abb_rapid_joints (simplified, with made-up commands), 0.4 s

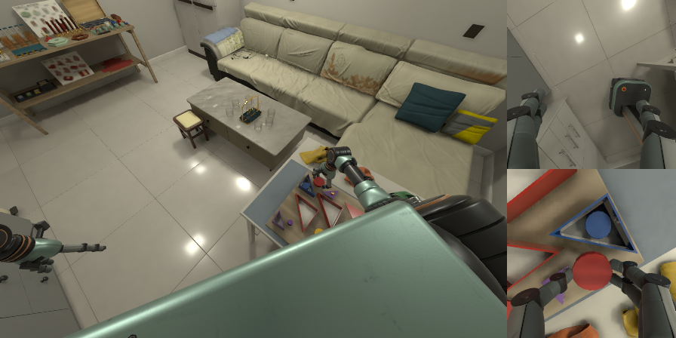R joints 5 36 67 37 -75 -12, 423 -514 846, 3 -1 -100, 100 -2 3, 49, tips 0 -33 145, 12 33 147, -12 33 146. L joints -15 72 105 68 -80 105, 381 490 1029, 0 0 -100, 0 -100 0, 126, tips 0 75 145, 12 -74 147, -12 -74 147. Torso joints 885. Base. Head -20 56. Camera 121 -24 1634, 52 -19 -83, -34 -94 0
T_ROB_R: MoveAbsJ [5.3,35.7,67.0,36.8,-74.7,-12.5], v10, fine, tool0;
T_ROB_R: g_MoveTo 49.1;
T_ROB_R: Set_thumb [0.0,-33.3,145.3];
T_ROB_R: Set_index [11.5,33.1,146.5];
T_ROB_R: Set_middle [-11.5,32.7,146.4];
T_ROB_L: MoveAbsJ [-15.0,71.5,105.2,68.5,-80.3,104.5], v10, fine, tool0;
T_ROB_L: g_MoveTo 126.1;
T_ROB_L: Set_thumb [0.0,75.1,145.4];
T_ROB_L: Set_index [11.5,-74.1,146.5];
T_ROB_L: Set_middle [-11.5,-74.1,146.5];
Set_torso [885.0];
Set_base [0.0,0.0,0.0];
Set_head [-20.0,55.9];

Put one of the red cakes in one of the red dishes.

T_ROB_R: MoveAbsJ [-13.8,35.4,93.3,34.8,-77.1,7.5], v300, fine, tool0;
T_ROB_R: g_MoveTo 34.1;
T_ROB_R: Set_thumb [0.0,-21.9,142.7];
T_ROB_R: Set_index [11.5,23.6,144.7];
T_ROB_R: Set_middle [-11.5,24.1,144.6];
T_ROB_L: MoveAbsJ [-14.8,71.3,105.1,68.3,-80.5,104.4], v10, fine, tool0;
Set_base [0.0,0.1,0.0];
